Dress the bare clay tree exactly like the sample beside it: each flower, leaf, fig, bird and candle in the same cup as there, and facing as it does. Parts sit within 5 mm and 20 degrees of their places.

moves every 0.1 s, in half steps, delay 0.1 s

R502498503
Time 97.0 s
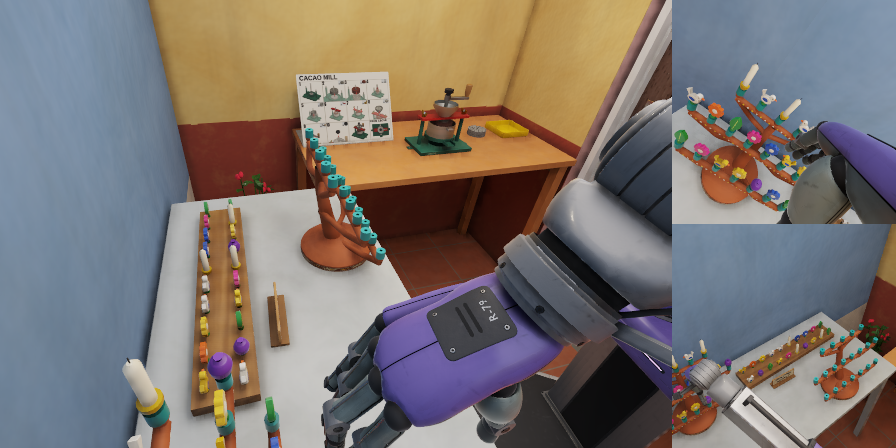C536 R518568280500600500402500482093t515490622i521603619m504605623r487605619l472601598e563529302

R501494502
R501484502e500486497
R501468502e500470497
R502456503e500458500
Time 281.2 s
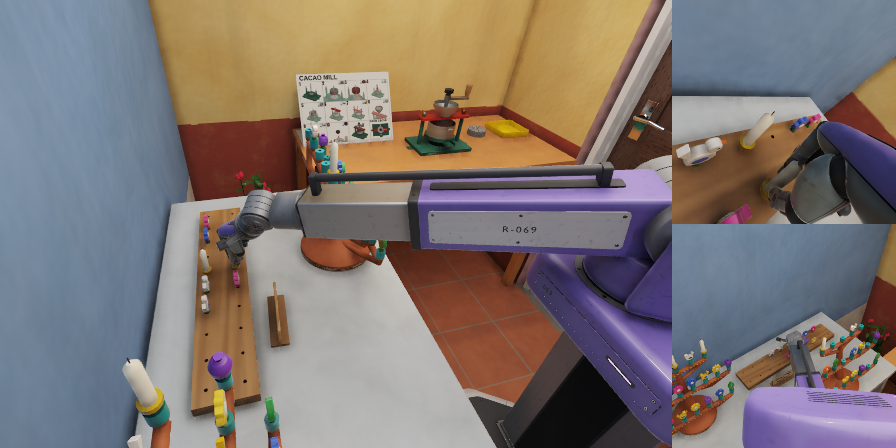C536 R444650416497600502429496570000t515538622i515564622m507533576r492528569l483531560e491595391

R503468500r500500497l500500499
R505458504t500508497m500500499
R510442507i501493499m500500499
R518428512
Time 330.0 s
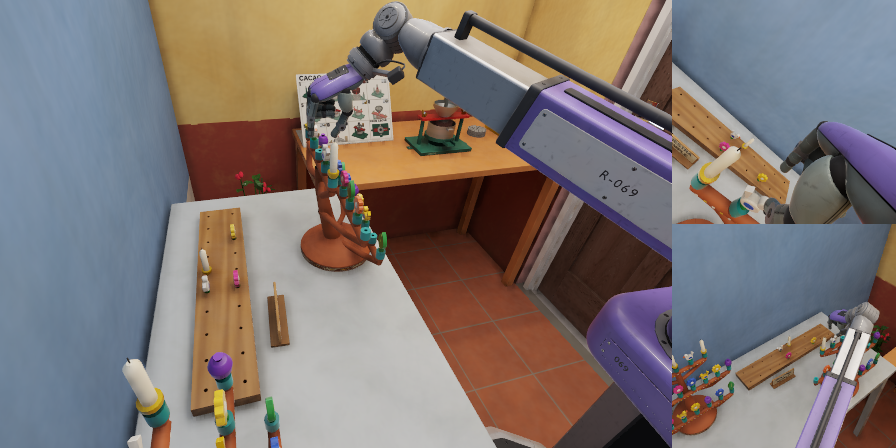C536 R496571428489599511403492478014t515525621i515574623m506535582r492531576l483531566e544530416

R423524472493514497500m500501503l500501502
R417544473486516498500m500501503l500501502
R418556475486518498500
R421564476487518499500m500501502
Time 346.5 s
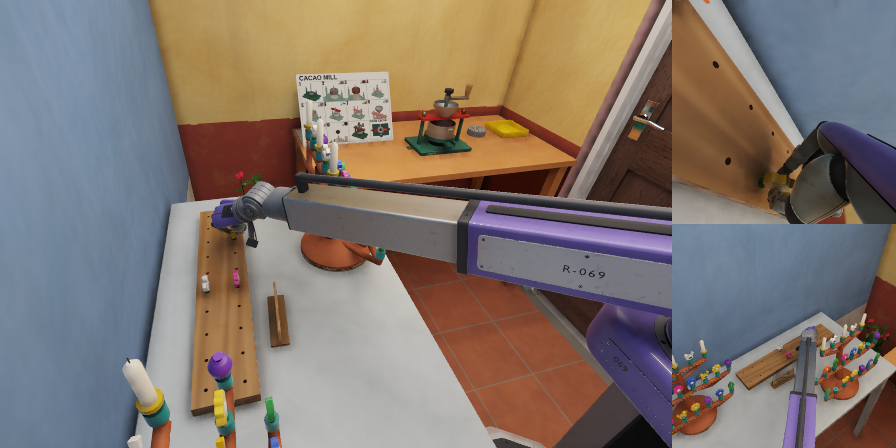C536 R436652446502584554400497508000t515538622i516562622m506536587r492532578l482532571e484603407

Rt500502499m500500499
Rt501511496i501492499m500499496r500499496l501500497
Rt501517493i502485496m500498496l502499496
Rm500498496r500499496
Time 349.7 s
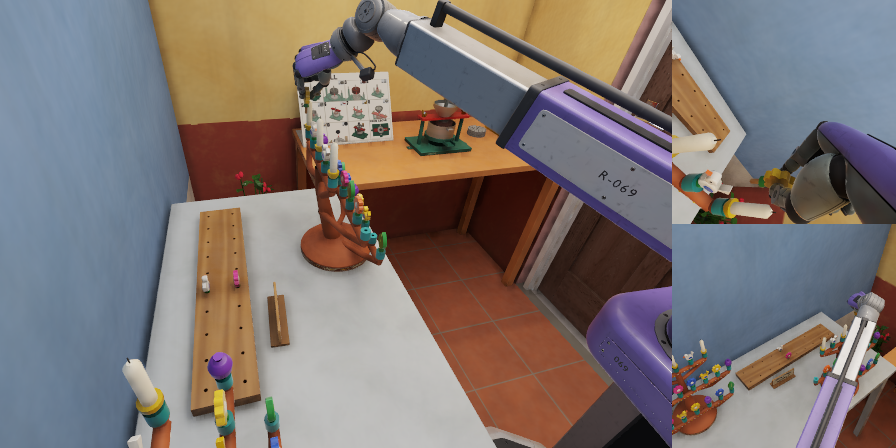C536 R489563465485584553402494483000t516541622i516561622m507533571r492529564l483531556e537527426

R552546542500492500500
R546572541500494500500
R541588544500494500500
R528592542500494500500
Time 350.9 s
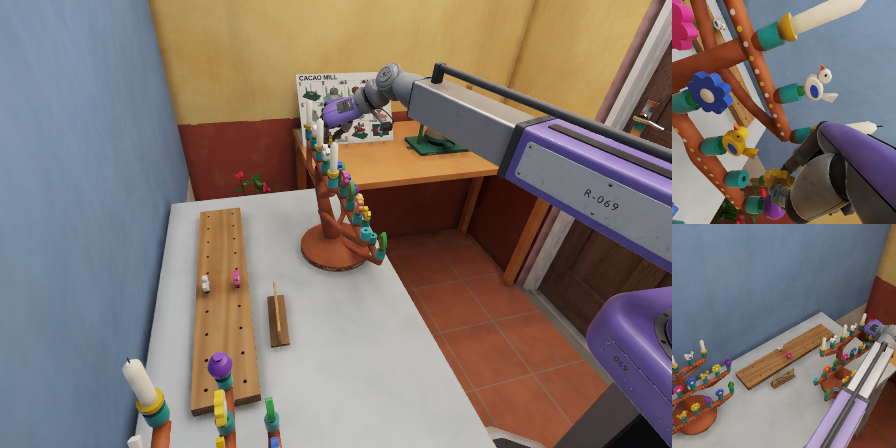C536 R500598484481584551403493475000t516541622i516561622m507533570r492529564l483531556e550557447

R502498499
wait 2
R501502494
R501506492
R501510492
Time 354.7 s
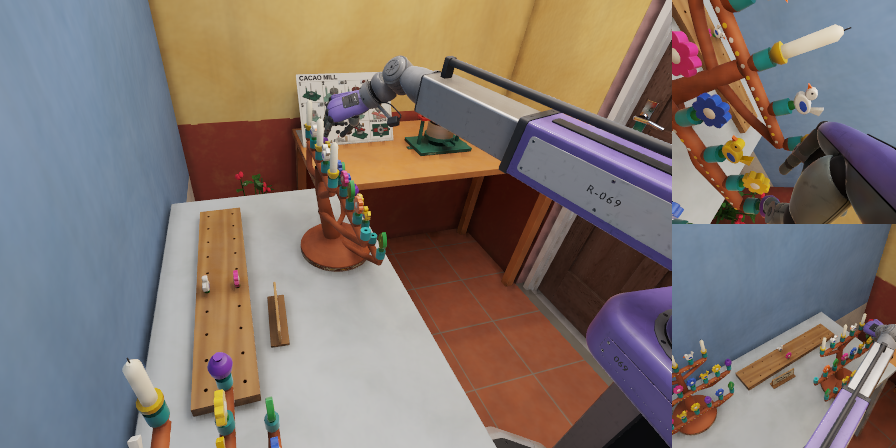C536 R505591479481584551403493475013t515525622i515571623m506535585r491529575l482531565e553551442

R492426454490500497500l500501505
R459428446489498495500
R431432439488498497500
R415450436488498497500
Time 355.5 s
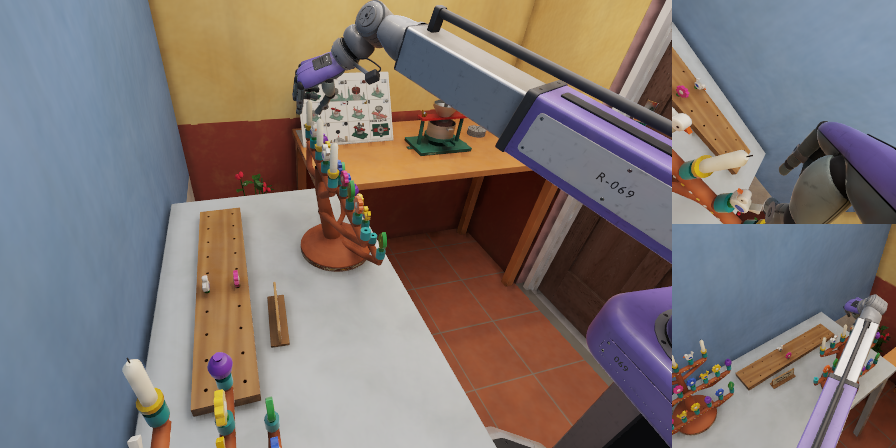C536 R486570456485592537403495474013t515525622i515570623m506536587r491531578l482532570e535530429

R426546425486498498500
R432554423489498498500
R437560419492500499500
R440564420493500497500
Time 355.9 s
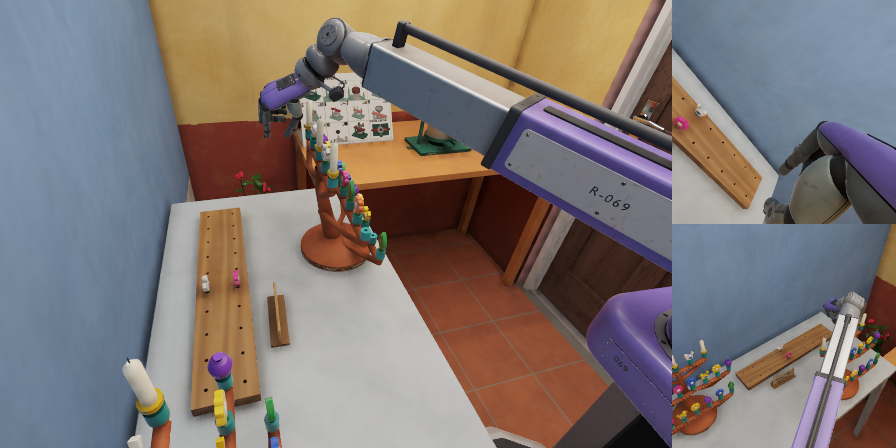C536 R469580440488595528404495474013t515525622i515570623m506536587r491531578l482532570e520536420

R441564422494498499500
R441562422494498499500
R443562420493500497500
R442566423490500497500
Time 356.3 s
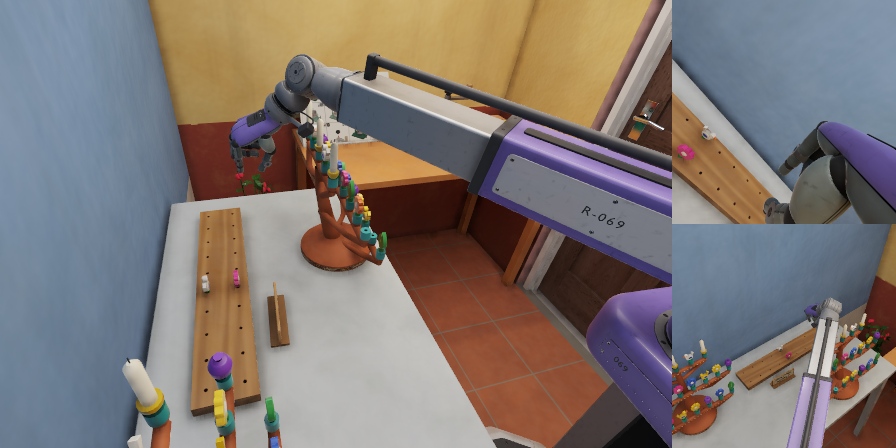C536 R455595421490597523404496474013t515525622i515570623m506536587r491531578l482532570e505550405

R444574432490498497500
R449580443490498497500
R452586451489498498500
R457594457486500498500
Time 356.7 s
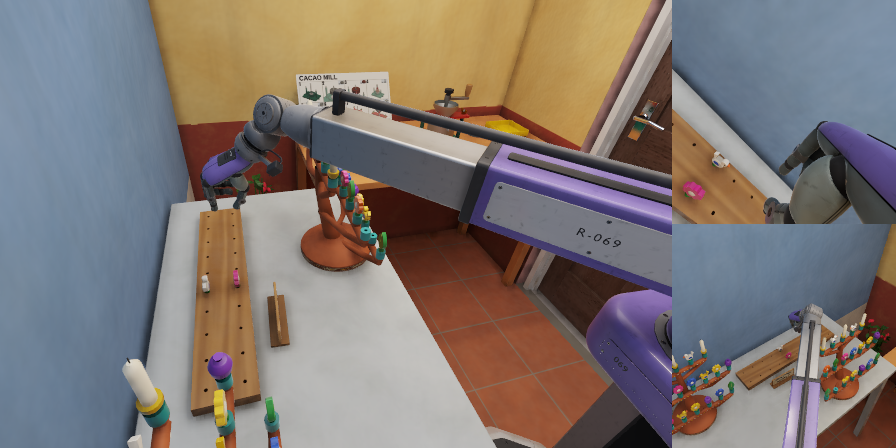C536 R445609409492598517404497473013t515525622i515570623m506536587r491532578l482532570e496560399

R462600461485500496500
R467598467484498494500
R470590472482498496500
R478576479486500498500
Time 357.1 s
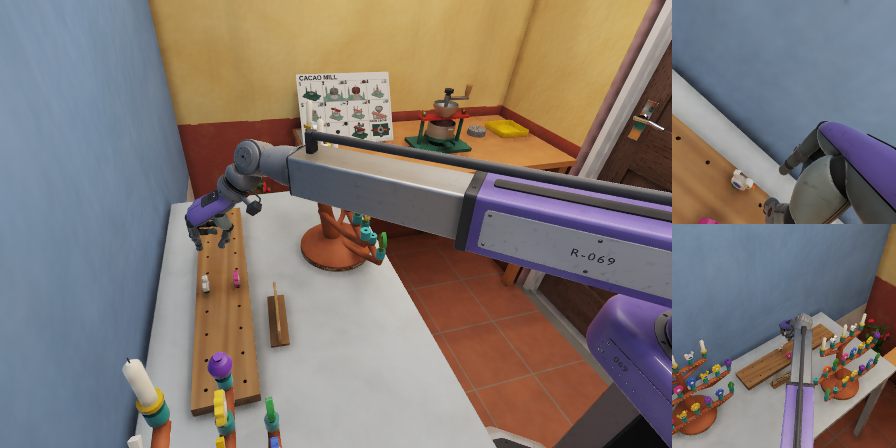C536 R435632400496600505404497473013t515525622i515570623m506536587r491532578l482532570e484582397

R483560487492500499500
R491542491
R495526493497500500500
R501512494
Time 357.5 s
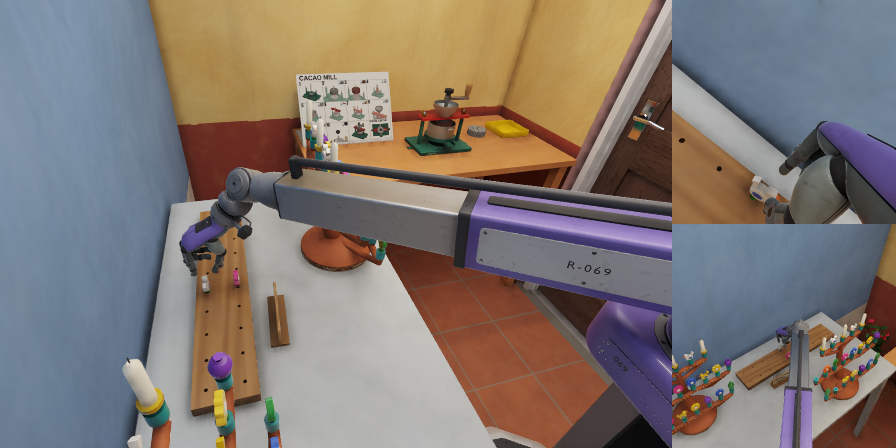C536 R432643398497600500404497473013t515525622i515570623m506536587r491532578l482532570e481590397

hold
hold
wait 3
R502496503
hold
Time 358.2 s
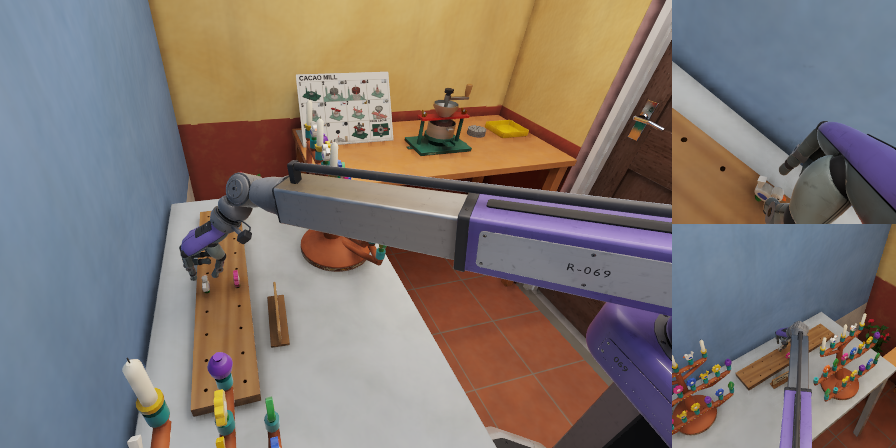C536 R432645397497600499404497473013t515525622i515570623m506536587r491532578l482532570e481592397

hold
hold
R500510497t500503500i500494499
R499524496t500504500i500492499
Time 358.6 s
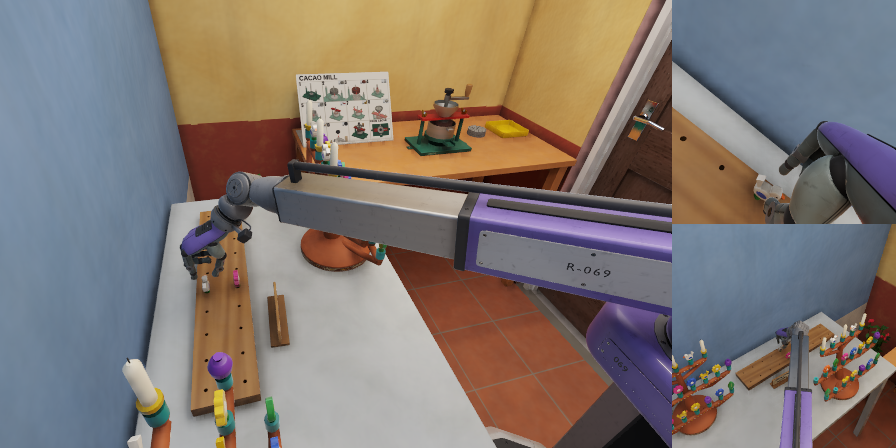C536 R432645397497600499404497473013t515525622i515570623m506536587r491532578l482532570e481591397

R498530494t500504500i500495499
R498528497t500504500i500499500
R499522498t500504500
R500516500t500504500
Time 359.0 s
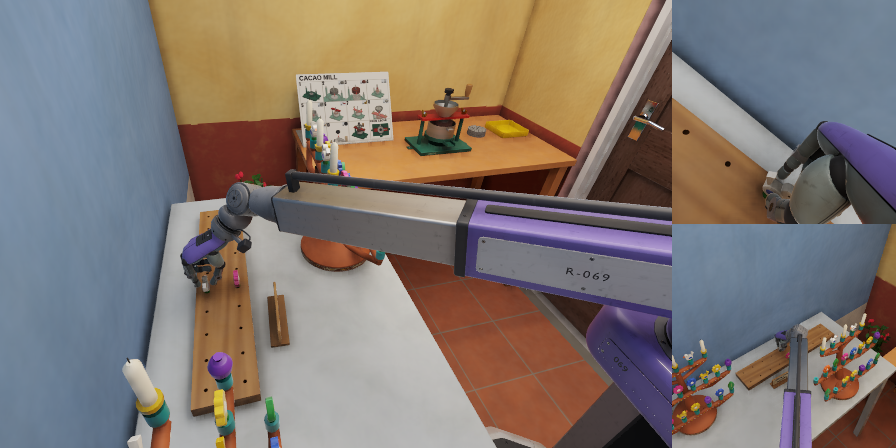C536 R431652397497600499404497473005t515530622i515564622m506536587r491532578l482532570e480596397

Rt500504500i500498500
Rt500504500i501496499
Rt500504500i501496499
Rt500501500i500499500
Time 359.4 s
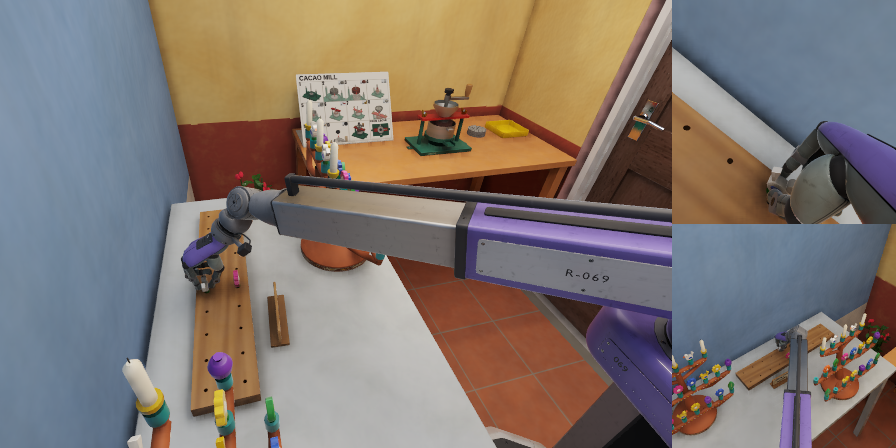C536 R431653397497600499404497473000t515535622i516562622m506536587r491532578l482532570e480599397

Rt501503498m500500499r500500499
Rt501509496i501494499m500498496r500499496l501499497
Rt502513495i502488497l501499496
Rt501511496m500498496r500499496l502499496
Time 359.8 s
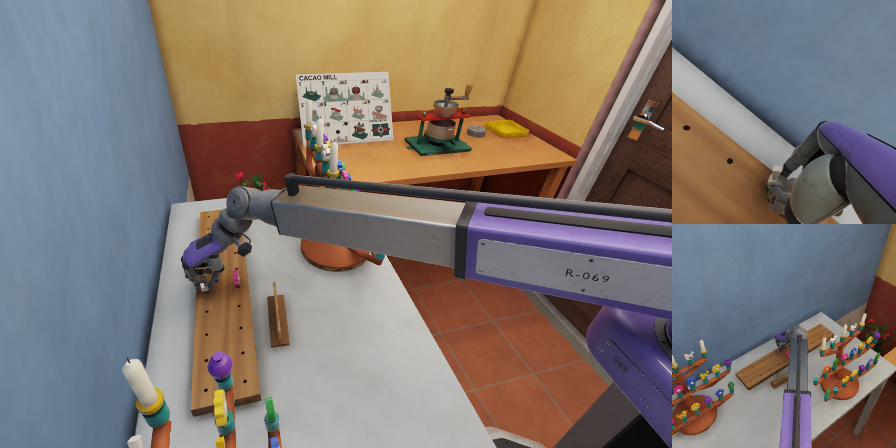C536 R431653397497600499404497473000t515537621i516562622m506535584r491531577l482532568e480598397

Rt501514496i502486496m500498496r500499496l502499496
Rm500499496r500499496l501499496
Rt501514495m501499496r500499496l501499496
Rm501499496r500499496l501499496
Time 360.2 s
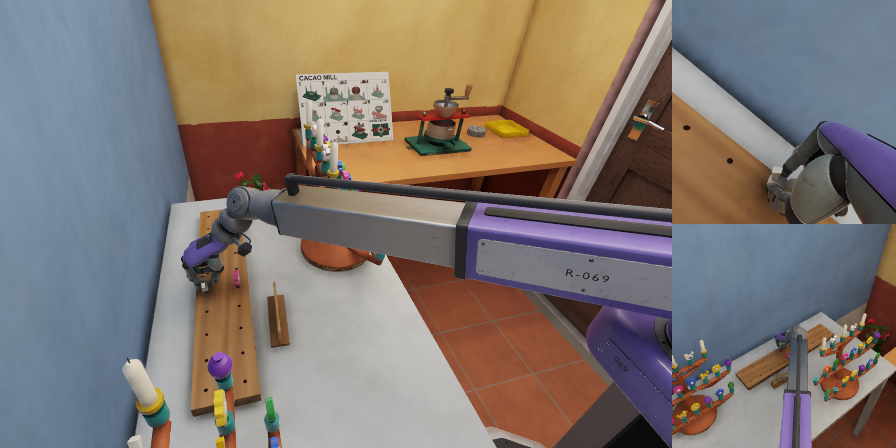C536 R431653397497600499404497473000t515537622i516561622m506533579r492530572l484530562e480598397

Rm500499496r500499496
R503494500m500499496r500499496l500500498
R503486500t502514494m500499496r500499496
R503476500
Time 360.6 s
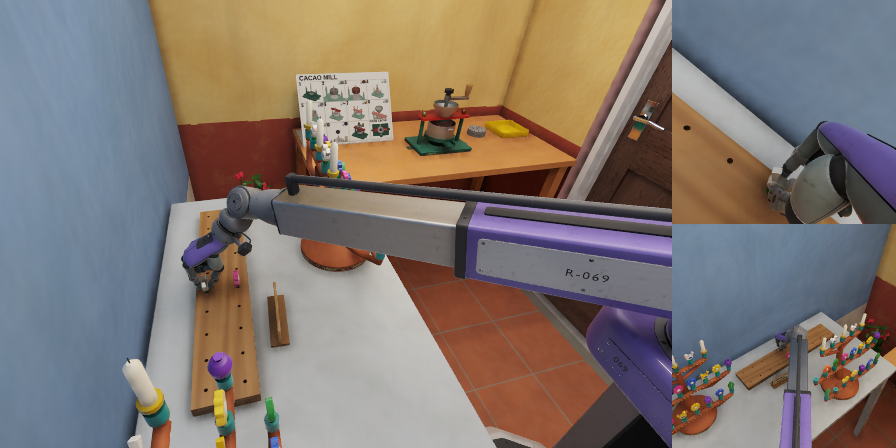C536 R431653397497600499404497473000t515537622i516561622m507532574r492528568l484530559e480598397

R503468498m500500497r500500496l500501499
R512462496503500500500
R527456493504500502500
R549452487507500503500
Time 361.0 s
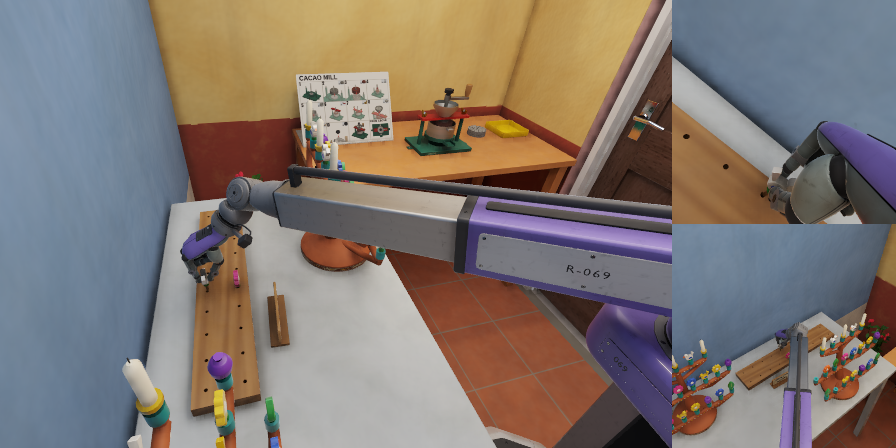C536 R433645396497600500404497473000t515537621i516561622m507532571r492528565l483531557e483591395

R574450479511500505500
R587448474511502505500m500500499r500501498
R595440474508502504500
R597436477
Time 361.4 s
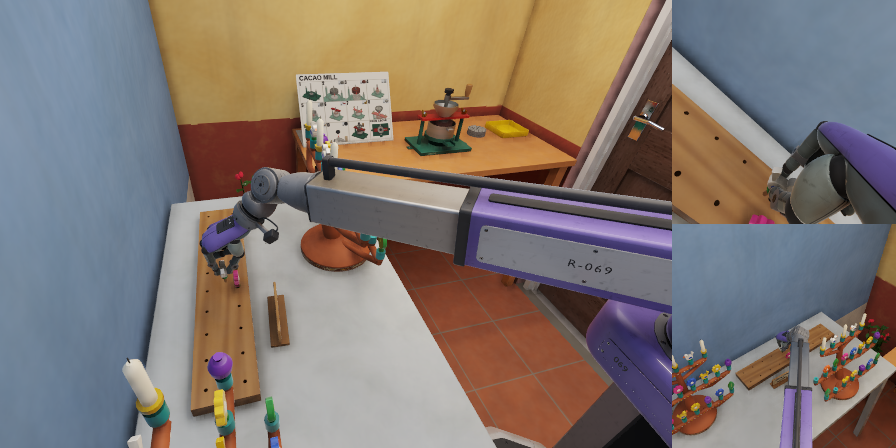C536 R447636392493600506404495474000t515537621i516561622m507532571r492529565l483531557e496585389

R601436479504500502500
R603438485506500501500
R602444491506500501500
R602446498504502502500
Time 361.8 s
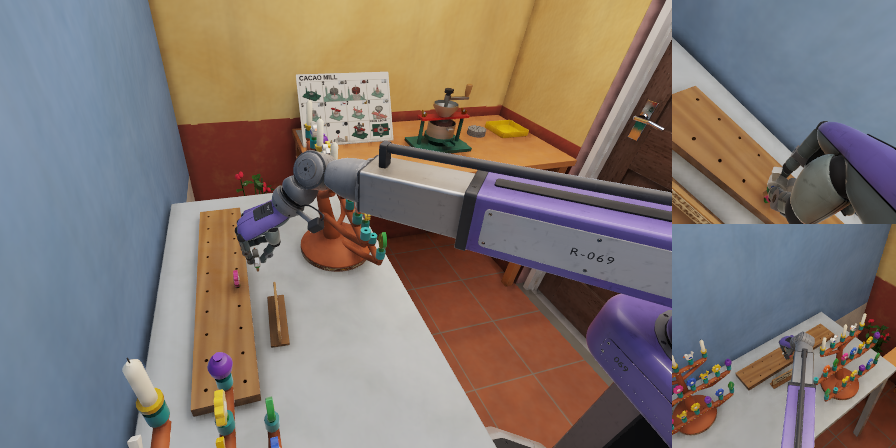C536 R468623389492599510404494474000t515537621i516561622m507532570r492529565l483531557e517574382

R604442504504502502500
R603442507
R605446506503500500500
R602450508t503513495
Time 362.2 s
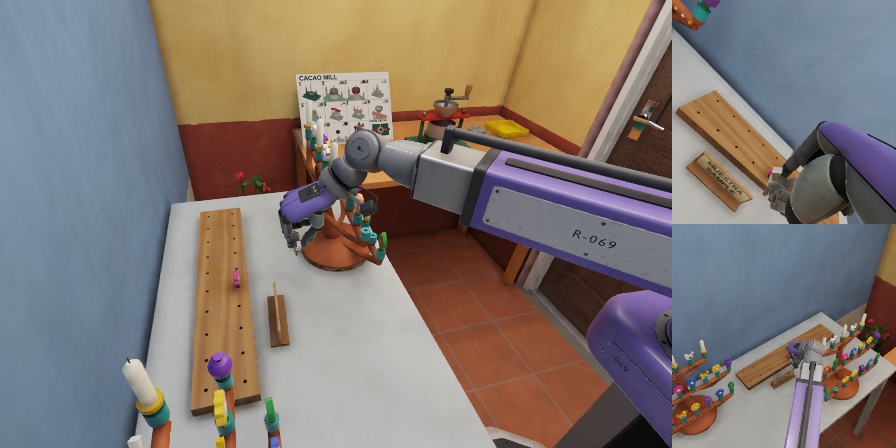C536 R489612389490599513403493475000t515537621i516561622m507532570r492529565l483531557e538564379

R598450516496500498500
R589452527489500495500
R579462534485498496500
R570472536484498494500
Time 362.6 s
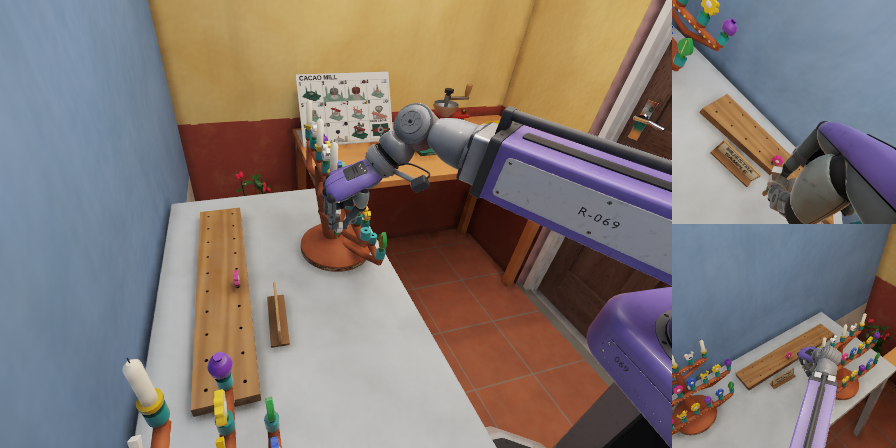C536 R508602393490599510403493475000t516537621i516561622m507532570r492529565l483531557e556556380

R561480533485498493500
R549490527487500495500
R534502520490500497500
R518506512
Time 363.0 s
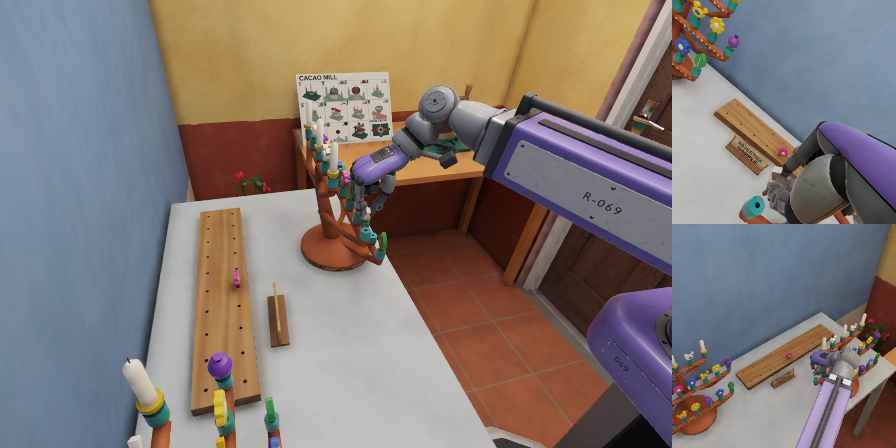C536 R520599398492600500403492475000t516537621i516561622m507532570r492529565l483531557e566553389

R506504505498498497500
hold
hold
hold
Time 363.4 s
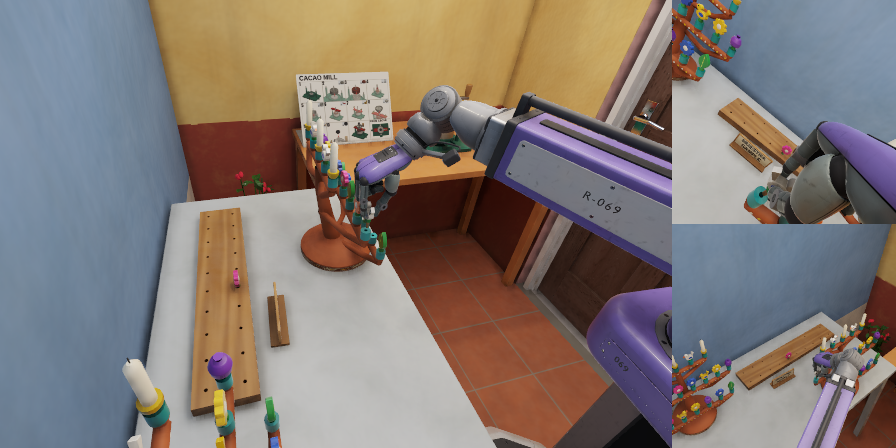C536 R522600399493600498404493475000t516537621i516561622m507532570r492529565l483531557e567554392

hold
hold
hold
R499502498
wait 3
R500500500
R498506501
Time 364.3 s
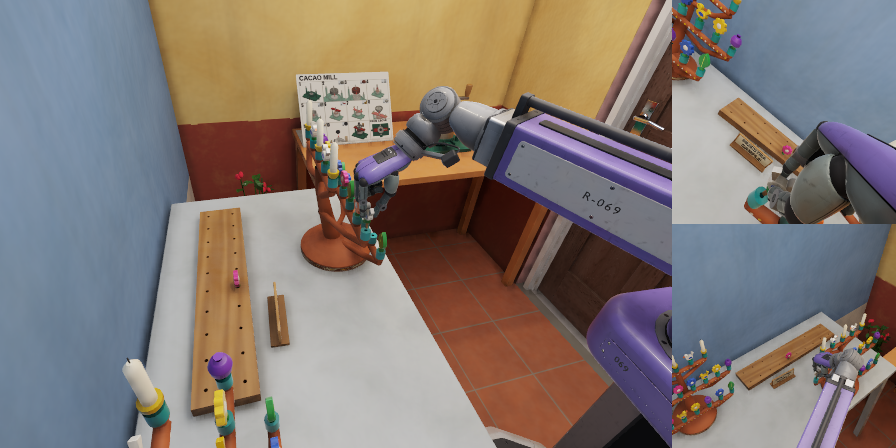C536 R522600399494600498404493475000t516537621i516561622m507532570r492529565l483531557e567554392

R497510502
R498510501
R500510500
R502510499
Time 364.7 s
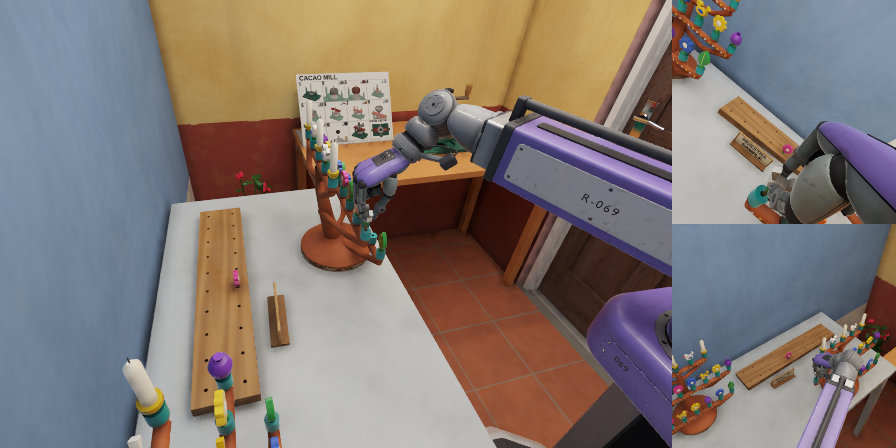C536 R521602399494600498404493475000t516537621i516561622m507532570r492529565l483531557e566556392

R499510498
R499510498
R499510498
R502510499
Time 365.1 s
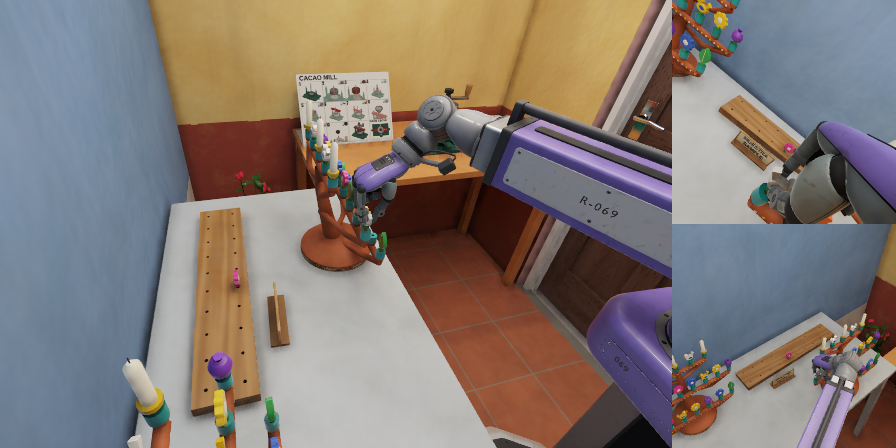C536 R521605399494600498404493475000t516537621i516561622m507532570r492529565l483531557e566558392

hold
hold
hold
R500502500t501507498i501493499
